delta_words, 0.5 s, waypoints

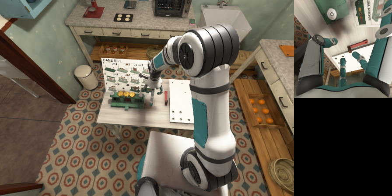R 47 749 486, 0 100 0, 99 0 17, 58, tips 0 -37 146, 112 -37 129, 22 30 146, -22 30 147, -112 -37 129. Base. Camera 926, 0 87 50, 100 0 0

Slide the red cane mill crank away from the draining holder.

R right 84 down 61 near 5 cw 32 open 1t500500500i500500500m501500500r500500500l500500500 B500500500
